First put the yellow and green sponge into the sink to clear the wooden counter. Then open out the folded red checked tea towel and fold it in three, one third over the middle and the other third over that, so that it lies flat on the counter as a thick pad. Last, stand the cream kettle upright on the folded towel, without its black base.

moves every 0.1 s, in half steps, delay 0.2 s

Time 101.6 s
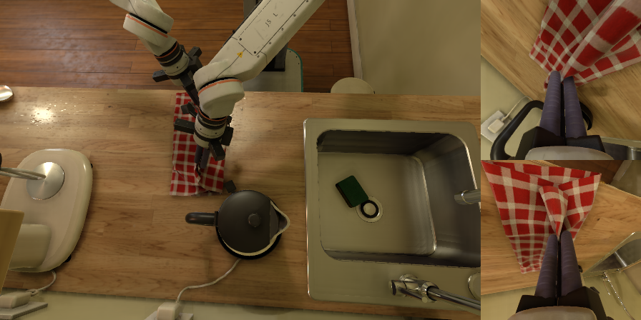C573 R467663343529593478553504585009e403560434 L468662296468587463554549568009e556581387

R490518503 L492520501
R487502504499500498540 L487500500497500503540
R481490506500500500540 L480490498
R477488507500500500529 L477492499500500500505
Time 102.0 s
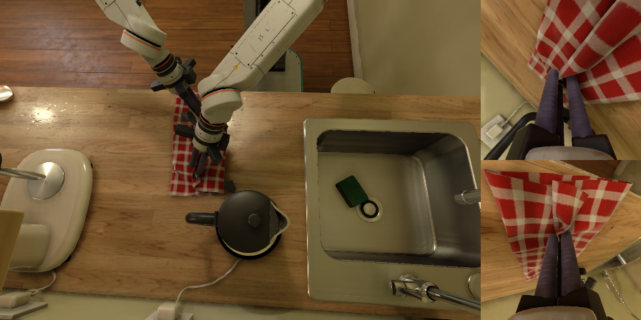C573 R464670343532591475553505585015e399565435 L464669295463583458551555566045e555583387

R477484505 L479486499
R480478504 L480476498
R490454503 L491452499
R499434504e498488520 L508430504500502500500
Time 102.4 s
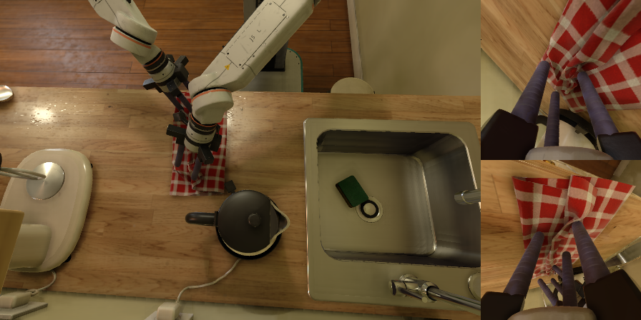C573 R459667344533591475553504585055e396566439 L459667294463583458551556566055e551586388

R499448509e497494516 L545418515504504494500
R495474512e494502513 L580422527511506488500
R494486513e493504511 L600434531514508485500
R493490511501504502493e498498507 L611450531514508485500
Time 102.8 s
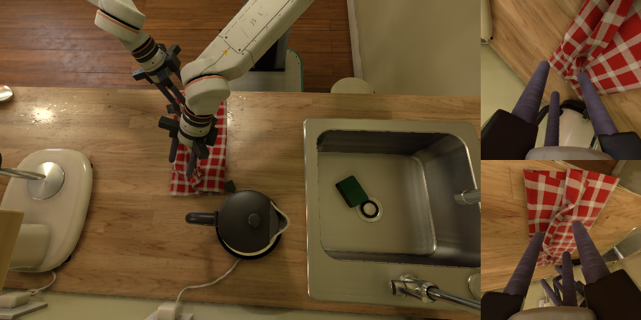C573 R457657345532591475553505585055e395564444 L464652296465585461554553566055e558575389

R504496505508518504500 L618460533514508485500
R520498498514534506487 L621468537514508485500e581464503
R527500493518540509500 L624474540514510485500e580470506
R527500493518542509493 L625478542516510484500e575474510
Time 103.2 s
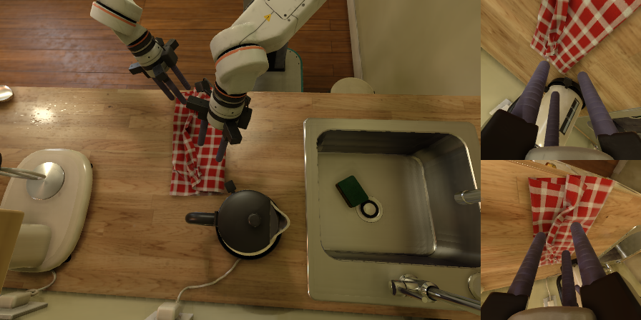C573 R457656346529593475561502579043e400558443 L488641303472592471563540566055e577562391

R525500494517542507500 L622480545515508482500e571476513
R524500496517542507493 L619484550515508482500e568478516
R522502497517542507500 L618488552515508482500e567482520
R524500496515542508493 L619490556514508485500
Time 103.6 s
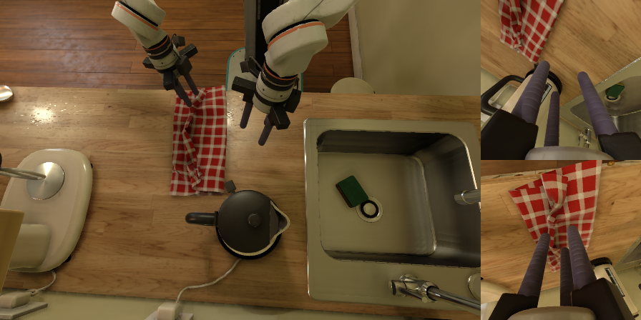C573 R463656344516597482583497556030e418546434 L514636312481596481571526565055e595554395

R526500496515542508500 L618492561514508485500
R528500495517542507494 L616494566515508482500e560484531
R528500495517540507500 L611496571515508482500e560488531
R524498496515538508500 L600498571514508485500e555490533
